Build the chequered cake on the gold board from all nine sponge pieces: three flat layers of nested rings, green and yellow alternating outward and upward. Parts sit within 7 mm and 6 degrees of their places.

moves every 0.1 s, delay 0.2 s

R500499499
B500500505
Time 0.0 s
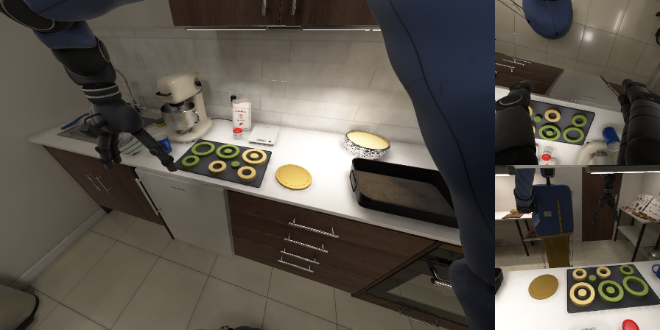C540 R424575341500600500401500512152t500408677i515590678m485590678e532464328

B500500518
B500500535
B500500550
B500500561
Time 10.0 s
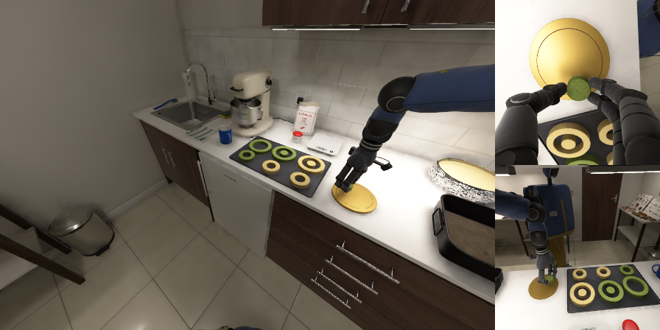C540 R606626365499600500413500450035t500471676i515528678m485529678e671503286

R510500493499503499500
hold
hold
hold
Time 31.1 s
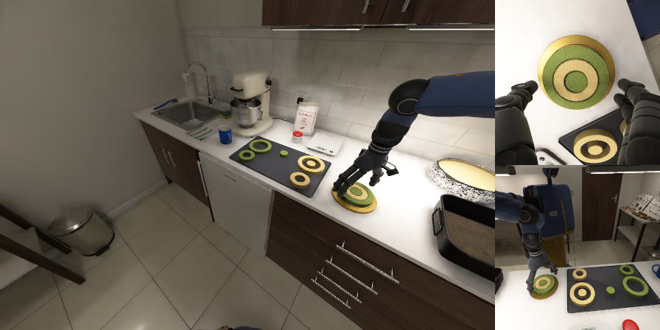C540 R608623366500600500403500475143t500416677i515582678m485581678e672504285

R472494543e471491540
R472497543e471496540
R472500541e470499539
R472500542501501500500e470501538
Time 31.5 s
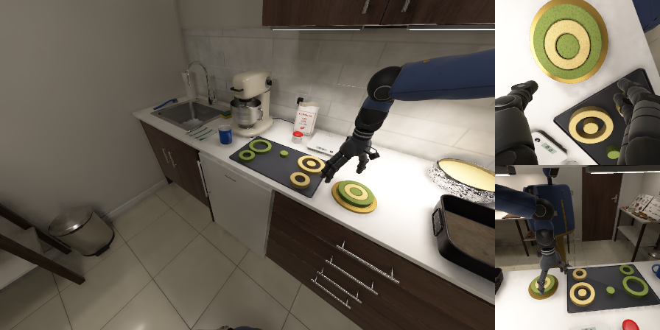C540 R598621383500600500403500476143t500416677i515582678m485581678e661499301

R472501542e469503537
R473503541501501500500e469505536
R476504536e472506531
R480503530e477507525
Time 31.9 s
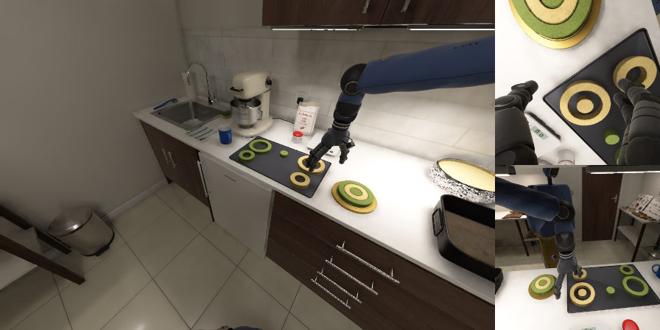C540 R587622400500600499403500477143t500416677i515582678m485581678e647499317

R485502521501501500500e484507517
R490501514e489506512
R495500506e495504506
R497499502
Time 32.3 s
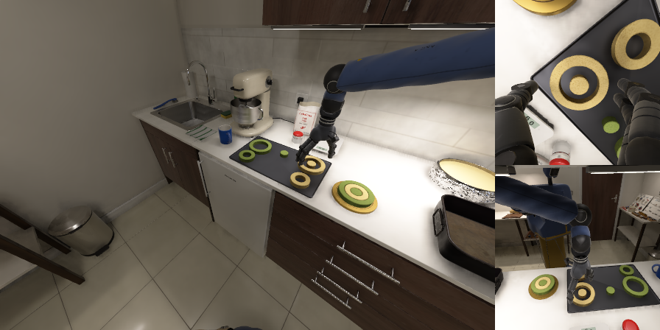C540 R581624410500600499402500478143t500416677i515582678m485581678e639500324

hold
R499498499
hold
hold
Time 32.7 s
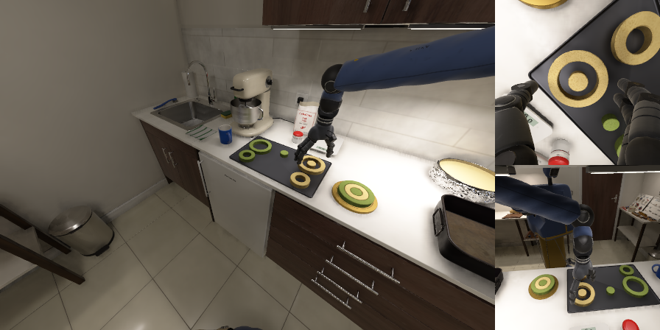C540 R581624411500600500402500478143t500416677i515582678m485581678e638500325

R499506498
R499514498
R499519498
R499518499t500505500i500495500m500497500
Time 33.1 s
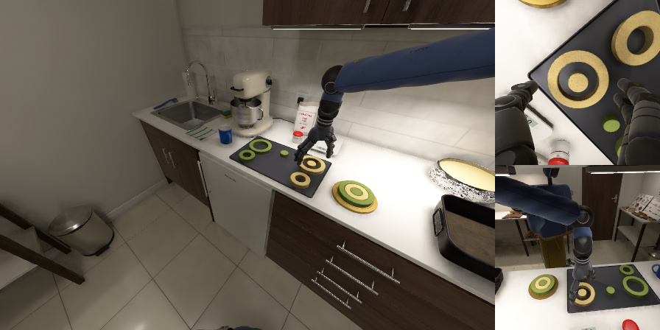C540 R581627411500600500403500478143t500416677i515582678m485581678e639502326

R499512499t500513500i500488500m500489500
R499506499i500488500m500489500
Rt500508500i500488500m500489500
R499500499t500496500i500499500m500501500
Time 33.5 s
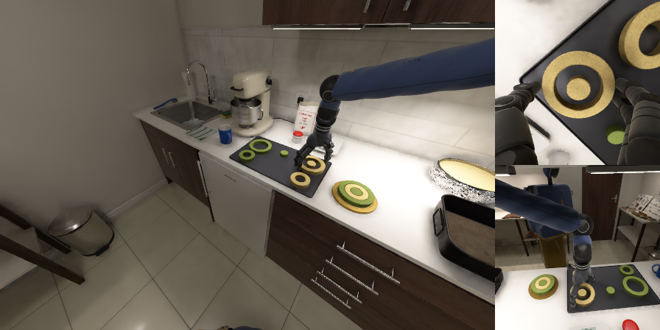C540 R581633411500600500402500478126t500425677i515573678m485574678e639505327

R499500499t500500502i500498501m500499501
R499501499t500505502i500497501m500498501
R499499499t500507502m500495501
R499497499t500509501i500493501m500493501
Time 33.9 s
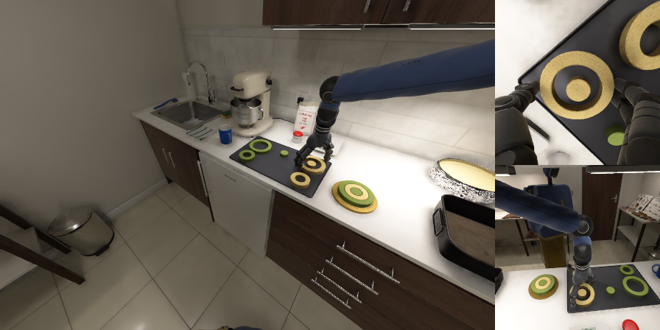C540 R581633411500600500402500478127t500423677i515572678m485573679e639506327

R498492499m500492501e499497500
R498486499e498492498
R498477499i500492501
R499473499i500493501
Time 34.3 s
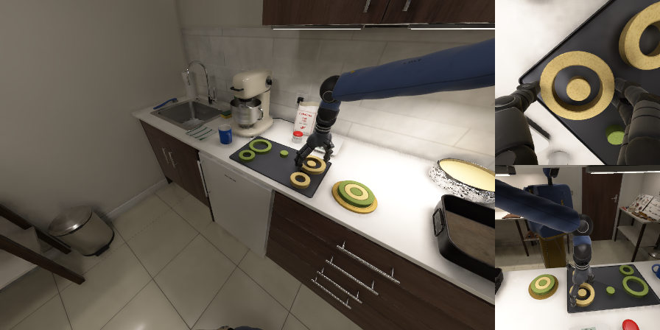C540 R581631410500600500402500478125t500425677i515572678m485572679e639504326

R499479500t500508501
hold
hold
hold
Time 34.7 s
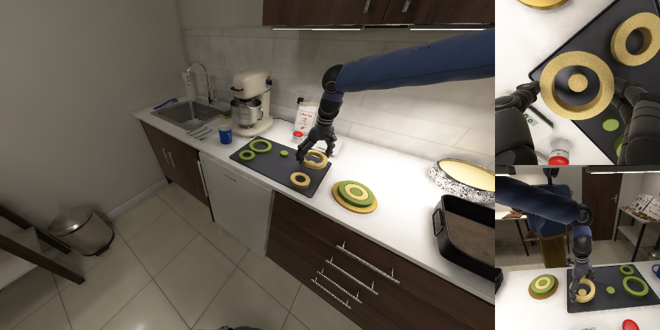C540 R581624411500600500403500478125t500424677i515571678m485572679e639500325

R493498499
R485498498
R476498498
R469498498
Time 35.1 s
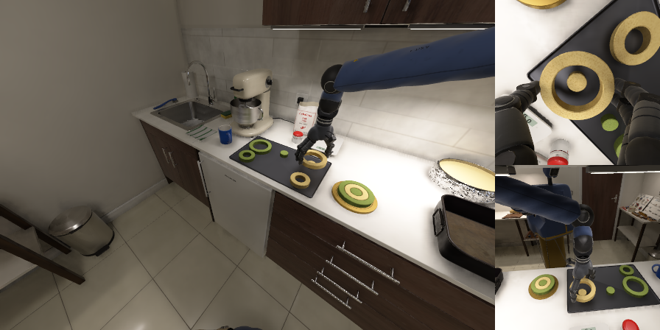C540 R578624411500600500402500478125t500424677i515571678m485572679e637500326

R461497499e481500514
R455497498e476499516
R453497498e475500517
R454499497e475502517
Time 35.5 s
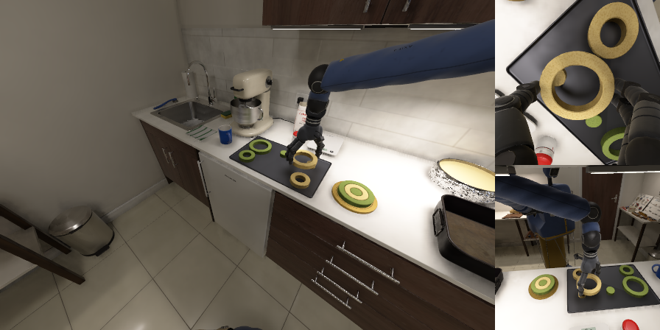C540 R563623410500600500402500478125t500424677i515571678m485572679e629500331

R460500498e478503515
R467502498e482505513
R476502499e487505510
R483502498e491505507
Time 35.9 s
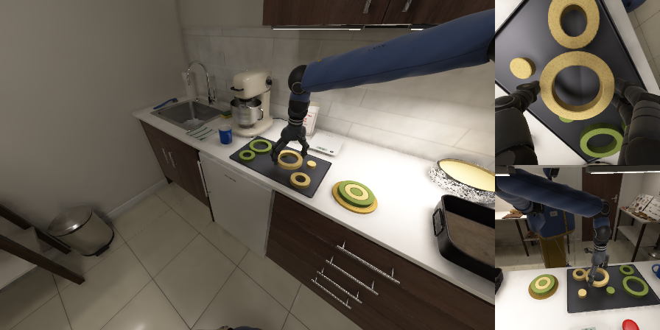C540 R547624410501600500402501478125t500424677i515571678m485572679e620500337

R491501498e496504504
R496499499
hold
hold
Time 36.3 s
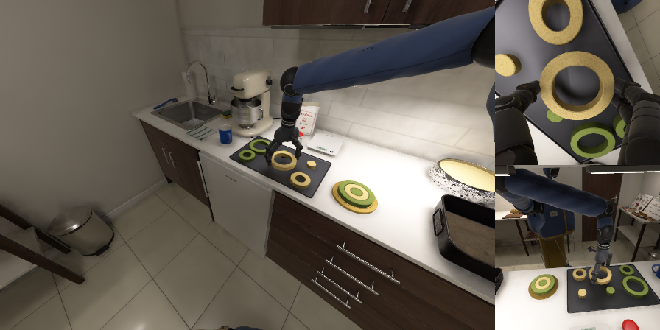C540 R543625410500600500402500478125t500424677i515571678m485572679e617500339

R499502499
R498506499
R498509499
R499510499
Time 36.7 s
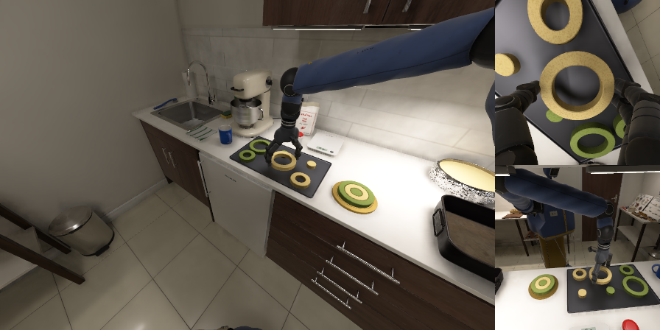C540 R543627410500600500402500478125t500424677i515571678m485572679e617501339

R499510499
R499510499t500506501i500495501m500495501
R499509499t500502500i500498500m500498500
R499507499t500499500i500501500m500501500
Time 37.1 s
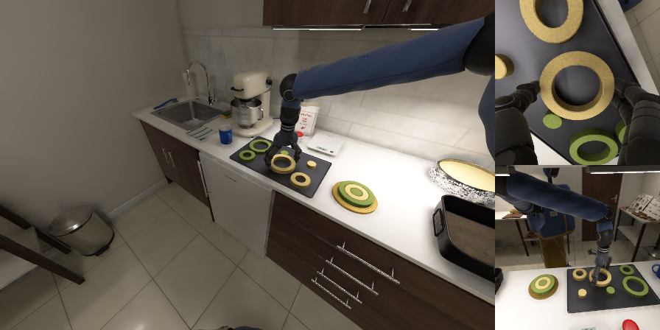C540 R543631410500600500402500478125t500424677i515571678m485572679e617504341

Rt500498500i500502500m500502500
Rt500497500i500504500m500504500
Rt500496500i500505500m500504500
R499499499t500495500i500508500m500506500
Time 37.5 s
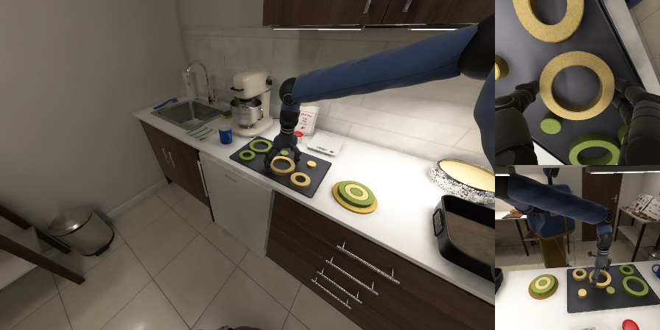C540 R543634410500600500402500478130t500422677i515574678m485575678e617506341

Rm500505500
Rm500504500
R499498499
R499492499
R499485499t500505500i500497500m500498500
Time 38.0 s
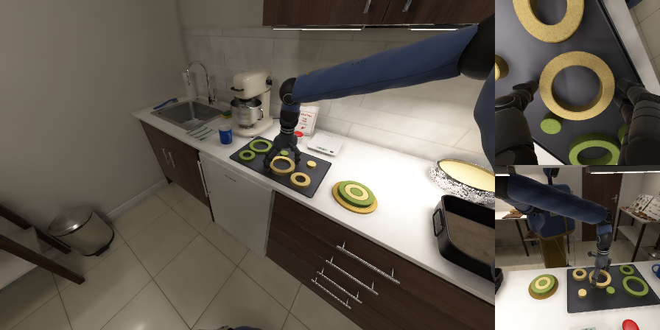C540 R543634410500600500402500478143t500417677i515582678m485582678e618506341

R506478499t500513500i500489500m500490500e505489492
R517476499i500488500m500489500e510487488
R533479500t500508500i500488500m500489500e520490484
R545485501t500504500i500488500m500489500e527495482
